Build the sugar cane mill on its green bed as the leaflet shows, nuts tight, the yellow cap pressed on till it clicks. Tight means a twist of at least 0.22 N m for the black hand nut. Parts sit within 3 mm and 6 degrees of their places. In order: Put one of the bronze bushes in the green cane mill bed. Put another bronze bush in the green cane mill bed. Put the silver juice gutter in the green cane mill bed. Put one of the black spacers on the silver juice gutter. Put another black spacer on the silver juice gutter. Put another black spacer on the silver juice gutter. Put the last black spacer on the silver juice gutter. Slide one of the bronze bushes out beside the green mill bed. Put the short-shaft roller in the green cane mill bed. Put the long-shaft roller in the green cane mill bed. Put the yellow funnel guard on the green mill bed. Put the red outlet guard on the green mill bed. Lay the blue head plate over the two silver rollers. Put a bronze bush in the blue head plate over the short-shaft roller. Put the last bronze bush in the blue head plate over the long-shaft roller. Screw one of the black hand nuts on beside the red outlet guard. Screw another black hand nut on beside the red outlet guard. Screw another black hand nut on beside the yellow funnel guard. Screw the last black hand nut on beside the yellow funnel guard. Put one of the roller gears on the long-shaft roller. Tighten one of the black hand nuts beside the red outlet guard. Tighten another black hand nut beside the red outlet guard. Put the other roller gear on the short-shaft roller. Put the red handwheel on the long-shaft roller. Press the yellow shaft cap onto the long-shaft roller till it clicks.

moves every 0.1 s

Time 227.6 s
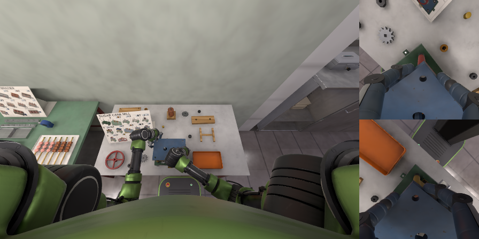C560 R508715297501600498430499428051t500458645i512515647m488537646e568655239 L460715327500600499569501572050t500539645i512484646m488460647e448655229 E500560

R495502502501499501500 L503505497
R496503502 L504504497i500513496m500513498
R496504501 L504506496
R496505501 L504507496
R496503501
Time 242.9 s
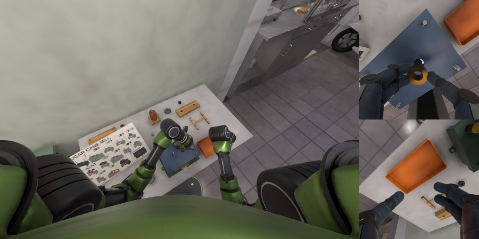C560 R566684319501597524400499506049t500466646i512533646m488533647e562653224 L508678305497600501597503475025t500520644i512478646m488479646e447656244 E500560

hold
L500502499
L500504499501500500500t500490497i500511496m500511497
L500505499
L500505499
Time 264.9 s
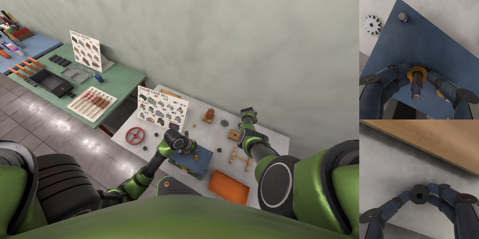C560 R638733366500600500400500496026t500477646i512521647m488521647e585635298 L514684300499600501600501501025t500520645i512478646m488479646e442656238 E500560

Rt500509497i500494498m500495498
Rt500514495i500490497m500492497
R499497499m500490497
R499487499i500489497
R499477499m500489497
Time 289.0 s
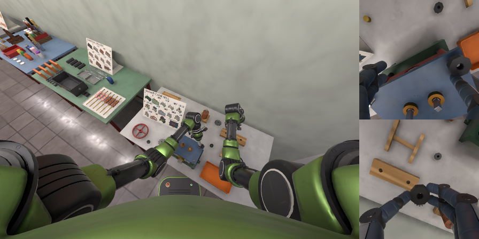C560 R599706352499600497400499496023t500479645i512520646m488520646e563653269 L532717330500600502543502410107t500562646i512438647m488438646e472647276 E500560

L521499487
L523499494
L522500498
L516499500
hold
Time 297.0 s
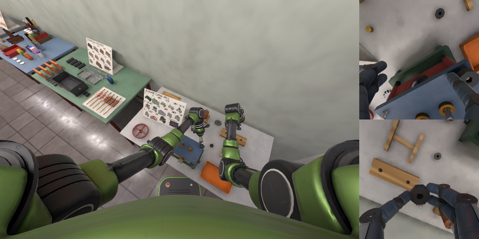C560 R599707352499600497400499496023t500479645i512520646m488520646e564653268 L537718339500600500537500407101t500557647i512438647m488438646e481638288 E500560

L522499488t500507499
L514499480t500509498
L504499476t500510498
L493499475t500510497
L483500477t500509498
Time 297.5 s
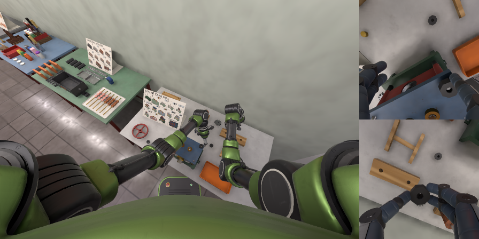C560 R598707352499600497400498496023t500479645i512520646m488520646e562653268 L542718334500600500538500408106t500561646i512438647m488438646e481639285 E500560

L476500483
L473500490t500501500
L474500500t500498500
L479500508t500497501
L487500515t500496501
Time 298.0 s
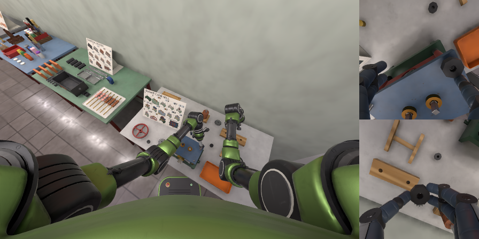C560 R599707353499600497400499496023t500479645i512520646m488520646e563653269 L533718331500600500538500408113t500568644i512438647m488438646e475645280 E500560

L495500518t500496501
L505499519t500495501
L514499518t500495501
L523498515t500494501
L531497512t500494502
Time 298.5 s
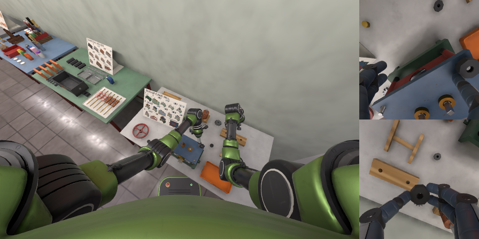C560 R599706353499600497400499496023t500479645i512520646m488520646e564653269 L532719337499600498535499406110t500565645i512438647m488438646e479640287 E500560

L536498504
L531500491t500505500
L521500479t500507499
L508499470t500507498
L493498468
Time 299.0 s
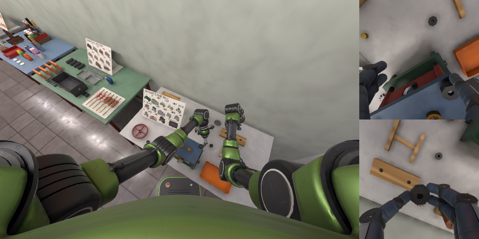C560 R598707352498600497400498496023t500479645i512520646m488520646e562653268 L542718334499600500538500407107t500562646i512438647m488438646e482638286 E500560

L484499472
L485499482
L492500491
hold
hold
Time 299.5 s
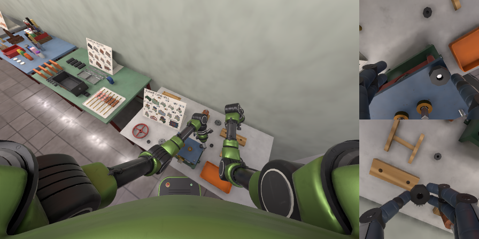C560 R599707353499600497400499496023t500479645i512520646m488520646e564653269 L540718328500600500538500407108t500564645i512438647m488438646e478644280 E500560

hold
hold
hold
hold
L498499499
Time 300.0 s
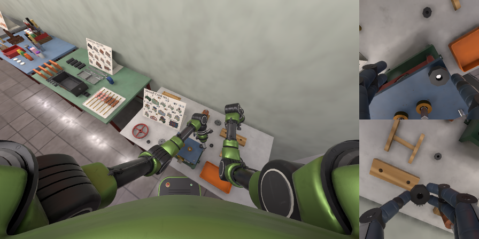C560 R599707353499600497400499496023t500479645i512520646m488520646e563653269 L540718327500600500538500407108t500564645i512438647m488438646e478644280 E500560

hold
hold
hold
hold
L499500497500494500500t500490500i500507499m500509500
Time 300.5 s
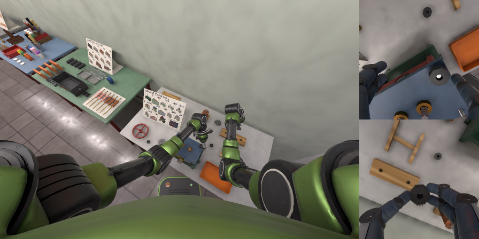C560 R598707353499600497400498496023t500479645i512520646m488520646e563653269 L539718327500600500538500407108t500564645i512438647m488438646e477644279 E500560

L500500496500487500500t500487500i500511499m500513500
L501500494500478500500t500487500i500511500m500512500
L502499492500471500500t500500501i500513500m500512500
L502499491501467500500t500502500i500513500m500513500
L503500490500464499500t500504500i500512500m500512500
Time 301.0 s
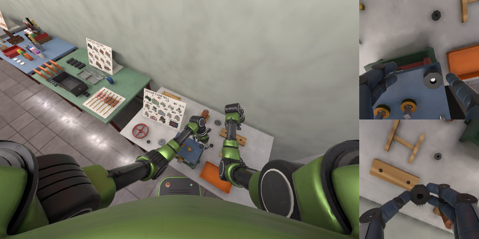C560 R598707353499600497400498496023t500479645i512520646m488520646e563653269 L540718325499600500567501426081t500555646i512457646m488458646e474647274 E500560

L503500490500463499500i500512500m500512500
L503500490500462499500t500494500i500501500m500501500
L503499491501463499500t500496500i500502500m500502500
L503499491501463500500t500488500i500504500m500503500
L503499491501464500500t500488500
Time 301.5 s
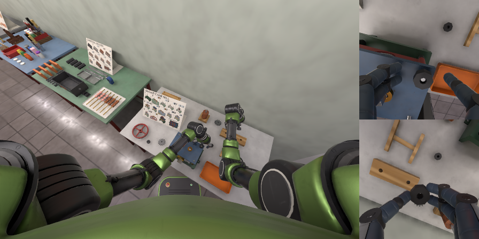C560 R599707353499600497400498496023t500479645i512520646m488520646e563653269 L542718322499600500595501469067t500548645i512464647m488465646e467651265 E500560

L503500491500466499500t500488500i500504500
L502500492500472499500t500488500
L501499494500479499500t500496500i500504500m500505500
L500499496t500498500i500501500m500501500
Lt500497500i500502500m500502500
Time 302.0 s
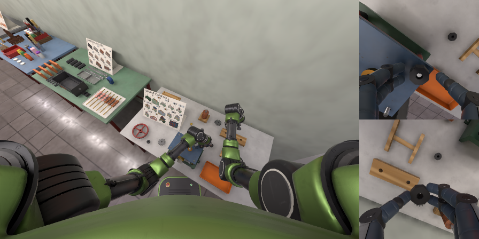C560 R599707353499600497400498496023t500479645i512520646m488520646e563653269 L543718320500600500600500502051t500537645i512468647m488469647e464653260 E500560

Lt500497500i500498500m500498500
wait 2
Lt500496500i500505500m500504500
Lt500495500i500505500m500505500
Lt500495500i500505500m500505500
Lt500495500i500505500m500505500
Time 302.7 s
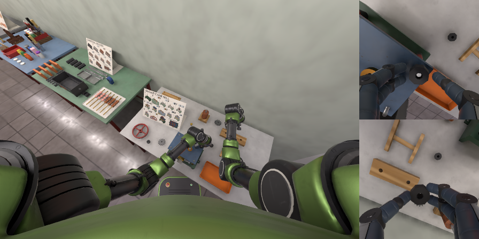C560 R599707353499600497400498496023t500479645i512520646m488520646e563653269 L543718320500600500600500502042t500530646i512471647m488471647e463653260 E500560

Lt500495500i500505500m500505500
Lt500495500i500505500m500505500
Lt500495500i500505500m500505500
Lt500495500i500505500m500505500
Lt500495500i500505500m500505500
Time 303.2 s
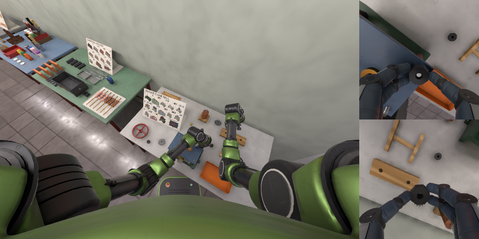C560 R599707353499600497400498496023t500479645i512520646m488520646e563653269 L543718320500600500600500502028t500523646i512478647m488478647e463653259 E500560

Lt500500499i500501500m500505500
Lt500501500m500505500
Lt500492497i500506498m500504498
Lt500479493i500516495m500513495
Lt500473488i500520492m500517492
Lt500475489m500517493
Li500520493
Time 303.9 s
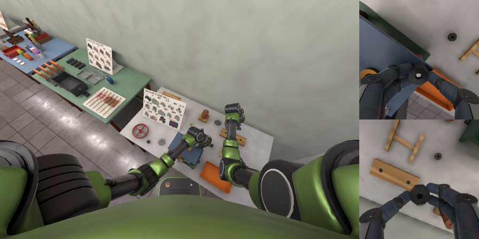C560 R598707353499600497400498496023t500479645i512520646m488520646e563653269 L543718320500600500600500502022t500520645i512480646m488482646e463653259 E500560

Lt500477490
hold
Lt500475489i500521492m500518493
Lt500472487i500523491m500521492
Lt500469484i500526489m500523490
Lt500468483i500527488m500524489
L498499499500501500500
L498499499500512500500
L498499499500524500500
L498499499500534500500
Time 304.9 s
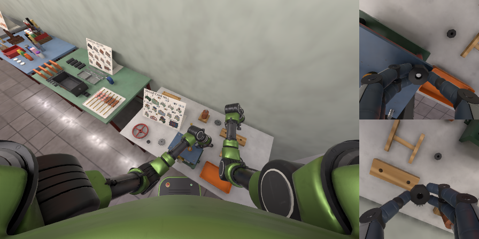C560 R598707353499600497400498496023t500479645i512520646m488520646e563653269 L543719320499600500599501487022t500520644i512480646m488483646e464653261 E500560

L498499499500539500500
L498499499500541499500
L498499499500541499500
L498499499500541499500
L498499499500541500500
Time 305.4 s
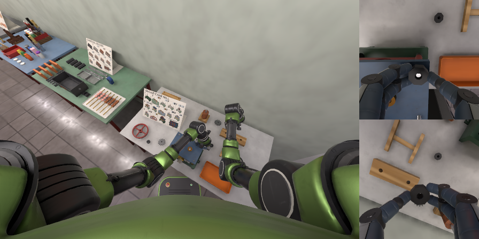C560 R598707353499600497400498496023t500479645i512520646m488520646e563653269 L543719320500600501581501441022t500520644i512480646m488483646e469650267 E500560

L498498499499541500500
L498498499499541500500
L499499499499541500500
L499498499500539501500
L499498499500533501500
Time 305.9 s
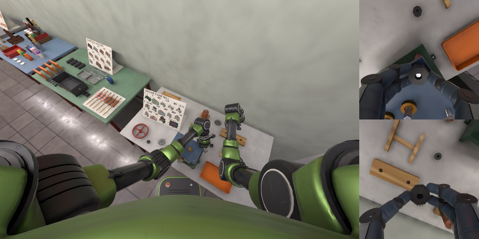C560 R598707353499600497400498496023t500479645i512520646m488520646e563653269 L543719319500600501536501407022t500520644i512480646m488483646e477646274 E500560

L499498499500526500500
L499498499499516500500
hold
hold
L499498499500501500500
hold
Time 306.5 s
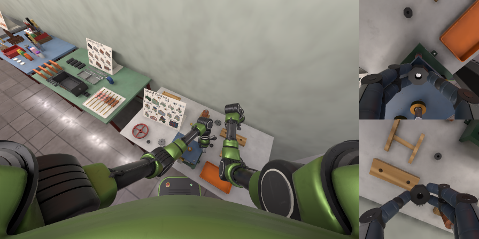C560 R598707353499600497400498496023t500479645i512520646m488520646e563653269 L543719319499600500513500401022t500520644i512480646m488483646e480644277 E500560

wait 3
L500498499
L500497499
hold
hold
L500497499500508500500
L500497499500516500500
L500497499500520500500
L500497499500518500500
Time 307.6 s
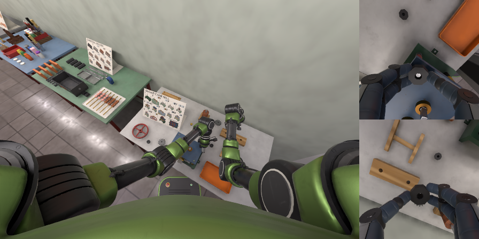C560 R599707353499600497400499496023t500479645i512520646m488520646e563653269 L543719319499600501501501400022t500520644i512480646m488483646e482643278 E500560

L500497499500512500500
L500497499500507500500
Lt500469485m500524489
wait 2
Lt500476489i500521491m500519492
L500496499t500492497i500507498m500507498
Lt500501500i500499500m500499500
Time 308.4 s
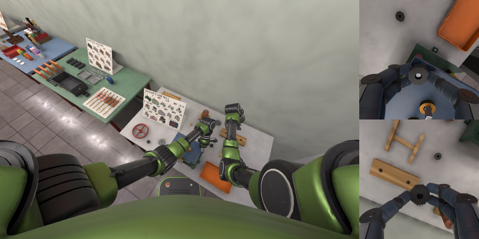C560 R599707352499600497400498496023t500479645i512520646m488520646e563653268 L543719319499600501491500400022t500520644i512480646m488482646e484642278 E500560

Lt500502500i500498500m500498500
Lt500503500i500497500m500497500
L500498498500499500500t500503500i500497500m500497500
L499499498500493500500t500512500i500490500m500487500
L499499499500485500500t500510501m500486500
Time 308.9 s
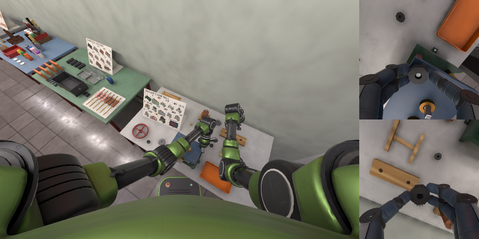C560 R598707353499600497400498496023t500479645i512520646m488520646e563653269 L543718320499600501492501400034t500527645i512474647m488476647e484642279 E500560

L498500499500473500500
Rt500511496i500489496m500489496 L498500499500463499500m500496500
L498501499500455499500m500501500
L499500499500451499500
L499500499500449499500m500501500
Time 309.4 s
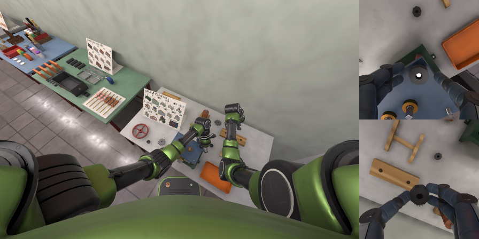C560 R598707353499600497400498496023t500479645i512520646m488519646e563653269 L543718320499600500541501409050t500534646i512467647m488467647e477646274 E500560

L500500499500448499500
L500500499500448499500
L499499499500448499500
L499499498501451499500
L499499498501455499500
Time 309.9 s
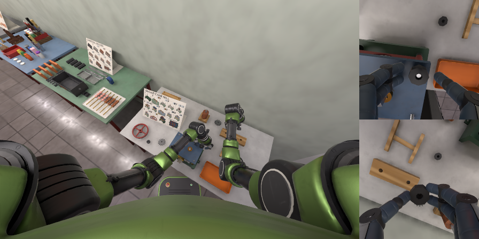C560 R599707353499600497400498496023t500479645i512520646m488519646e563653269 L543718320499600500591501459050t500534646i512467647m488467647e468651265 E500560

L499500498501464499500
L500500499500473499500
L500499500500484500500
hold
L499499499
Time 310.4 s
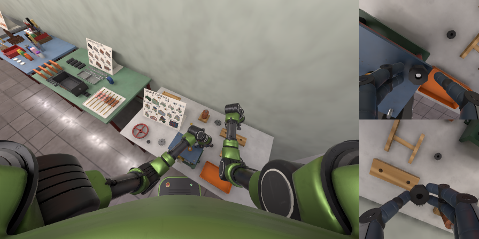C560 R599707353499600497400498496023t500479645i512520646m488519646e563653269 L543718320500600500600500494050t500534646i512467647m488467647e464653261 E500560

hold
hold
hold
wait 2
L499501499
hold
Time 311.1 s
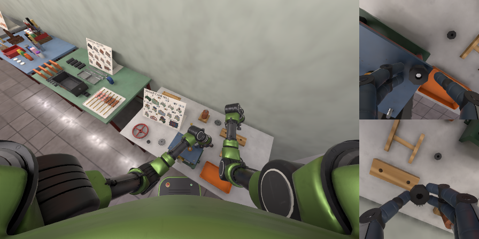C560 R599707353499600497400498496023t500479645i512520646m488519646e563653269 L543718320500600500600500495050t500534646i512467647m488467647e464653261 E500560

hold
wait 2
Ri500491497m500490497 Lt500495500i500505500m500505500
hold
Lt500495500i500505500m500505500
Lt500494500i500505500m500505500
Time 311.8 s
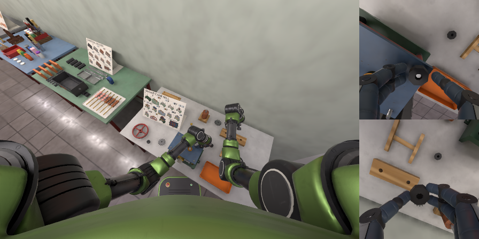C560 R599707353499600497400498496023t500479645i512520646m488519646e563653269 L543719320500600500600500495041t500530646i512472647m488471647e464653261 E500560

Lt500494500i500505500m500505500
Lt500494500i500505500m500505500
Lt500494500i500505500m500505500
Lt500494500i500505500m500505500
Lt500499500i500505500m500505500
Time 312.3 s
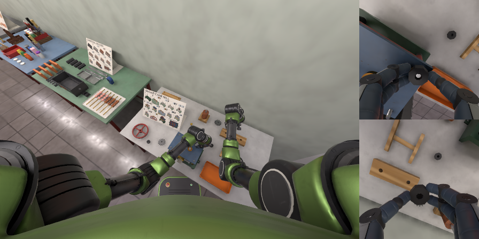C560 R599707353499600497400498496023t500479645i512520646m488519646e563653269 L543718320500600500600500495027t500522646i512478647m488478647e464653261 E500560

Li500501500m500505500
Lt500491497i500506498m500505498
Lt500478491i500515495m500514495
Lt500468484i500523491m500522491
Lt500468483i500524490m500522490
Lt500467482i500526489m500525489
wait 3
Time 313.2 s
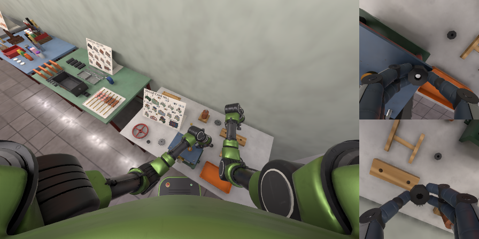C560 R598707353499600497400498496023t500479645i512520646m488519646e563653269 L543719320499600500600501495022t500519645i512480646m488481646e464653261 E500560

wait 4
L498498499501506499500
L498498499501516499500
L498498499500526499500
L498498499500533500500
L498498499500536500500
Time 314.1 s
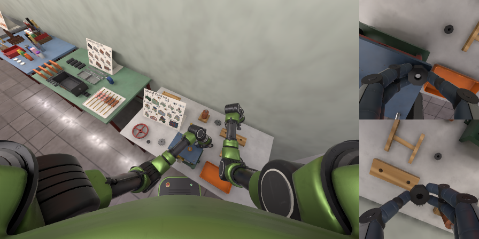C560 R598707353499600497400498496023t500479645i512520646m488519646e563653269 L543719320500600501596501473022t500519645i512480646m488481646e466652263 E500560

L498498499500536500500
L498498499500537500500
L498498499500537500500
L498498499500537500500
L498498499500537499500
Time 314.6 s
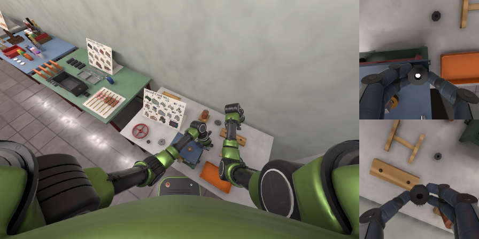C560 R598707353499600497400498496023t500479645i512520646m488519646e563653269 L543719319499600501572501431022t500519645i512480646m488481646e471649269 E500560

L498498500499534499500
L499498500499530500500t500468483i500527487
L499498500500522500500
L499498500500514500500
hold
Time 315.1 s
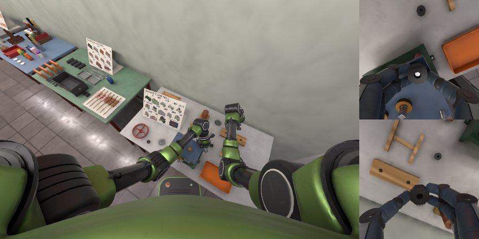C560 R598707353499600497400498496023t500479645i512520646m488519646e563653269 L542719319500600501545501411022t500519645i512478647m488482646e475647273 E500560

Li500530487m500521490
hold
L502498501
Lt500476489i500523491m500515494
L502497501t500491497i500508498m500505498
Lt500501500i500499500m500499500
L502496501t500502500i500498500m500498500
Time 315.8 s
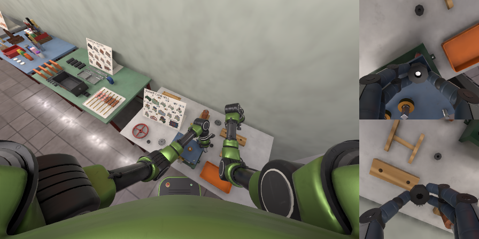C560 R599707353499600497400499496023t500479645i512520646m488519646e563653269 L542719319500600500541501409025t500521645i512477647m488482646e476647274 E500560

Lt500503500i500497500m500497500
Lt500503500i500496500m500497500
R497499499 L500496500t500511500i500490500m500487500
R487499497500497500500 L498485499t500513500i500492500m500485500
R472499496500493500500 L494473499500498500500t500509500m500488500
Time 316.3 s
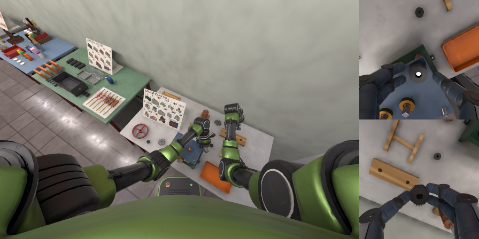C560 R596707352499600497400498494023t500479645i512520646m488519646e562653268 L542716319500600501541501409048t500533645i512468647m488468646e476647273 E500560

R455499495500488500500 L481463502500491500500t500503500m500496500
R442499494500485500500 L465461506500483500500
R435500493500484500500 L451463510500476500500
R432500493500483500500 L442467512500471500500
R432501493500483500500 L437476514500468500500
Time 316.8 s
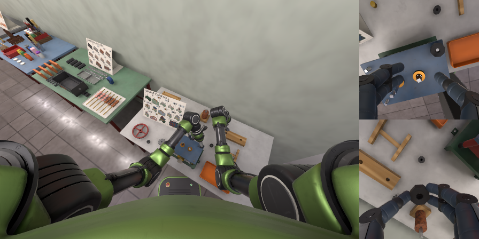C560 R576707351500600497403499476023t500479645i512520646m488519646e558654262 L530702323500600501561501420051t500534645i512467647m488467646e466651268 E500560

R432500494500483500500 L434484515500467500500
R432501493500483501500 L432492515500466500500
R432500493500482501500 L432497515500466500500
R433500493500482501500 L433504514500465500500
R433500493500482501500 L434511514500466500500
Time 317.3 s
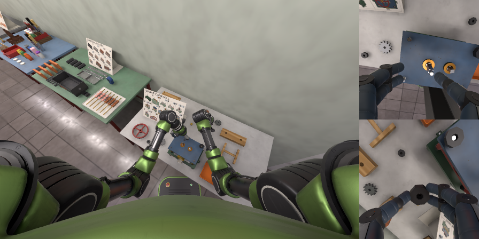C560 R546707348501600497413499451023t500479645i512520646m488519646e555655258 L501699330501600501592499462051t500534645i512467647m488467646e453655257 E500560

R432501493500483501500 L438523513500468501500
R432501493500483501500 L442533513500470501500
R432501493500483501500 L446540512500472501500
R433501493500483501500 L447543512500473501500
R434501493500483501500 L449545511500474500500
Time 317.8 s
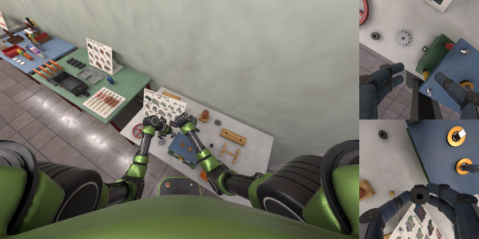C560 R519708346501600497427499431023t500479645i512520646m488520646e550654260 L478713335501600500600499502051t500534645i512467647m488467646e449656249 E500560

R437501494500483500500 L450547511501474500500
R449506494500487500500 L451548511501475501500
R465510496500491501500 L451548511501475501500
R481510497500495501500 L451548511501475501500
L452548511501475501500
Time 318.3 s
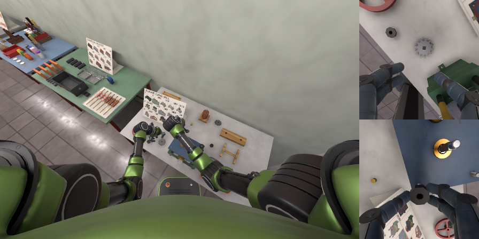C560 R503711344502600497439499421023t500479645i512520646m488520646e544653264 L458732340501600500593499537051t500534645i512467647m488467646e448656249 E500560

L452548511501475501500
L452548512500475501500
L452548511500475501500
L453546511500476501500
L460539509501479501500
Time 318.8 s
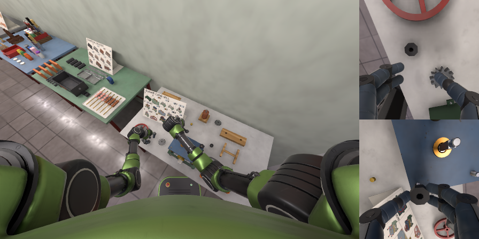C560 R502711344502600497439499421023t500479645i512520646m488520646e544653264 L438752345501600500575499567051t500534645i512467647m488467646e445655258 E500560

L469530507501484501500
L482518503501490501500
L491508501
hold
hold
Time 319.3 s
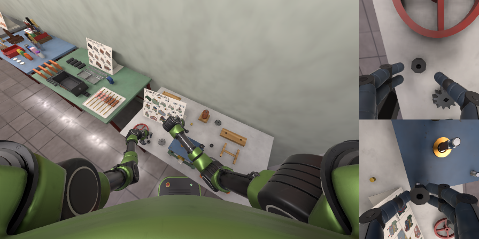C560 R502711344502600497439499421023t500479645i512520646m488520646e544653264 L431758346501600500566499575051t500534645i512467647m488467646e442653265 E500560

L501499499
hold
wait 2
R502499499 L503499500
hold
hold
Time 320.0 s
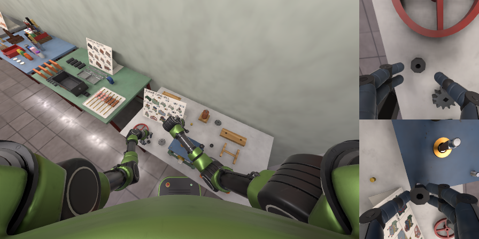C560 R502711344502600497439499421023t500479645i512520646m488520646e544653264 L432758346501600501566499575051t500534645i512467647m488467646e442653265 E500560

hold
hold
R502503500501500499500 L500508499
R503506500 L499518499
R502508500 L499524499
R502507499 L499523500
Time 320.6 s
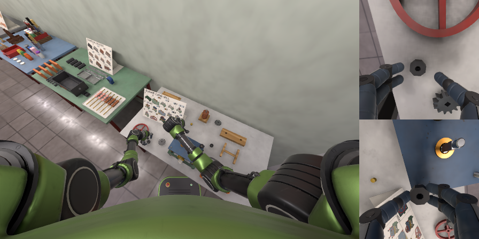C560 R503713344503600498439500421023t500479645i512520646m488520646e544653264 L432763346501600501566499575051t500534645i512467647m488467646e440652269 E500560

R501506499 L500518500499500501500
R501506499 L500513499
R501508499
R501509499500501500500
R501507499500507500500
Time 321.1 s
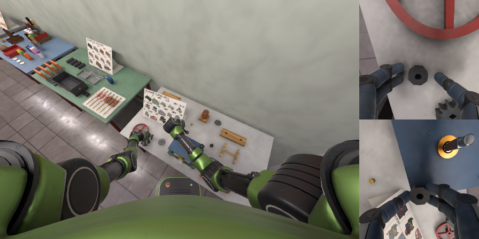C560 R503716344503600498439500421023t500479645i512520646m488520646e544653263 L432768346500600499566501575051t500534645i512467647m488467646e438650276 E500560

R501503499500515500500
R501501499500526500500
R501500499500533500500
R501500499500535500500
R501500499500531500500
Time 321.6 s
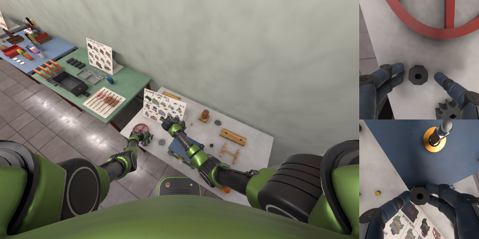C560 R503717344502600497416500445023t500479645i512520646m488520646e540651268 L432768346500600500566500575051t500534645i512467647m488467646e438650277 E500560

R501500499500521499500
hold
L501499499
R501500499500502500500
hold
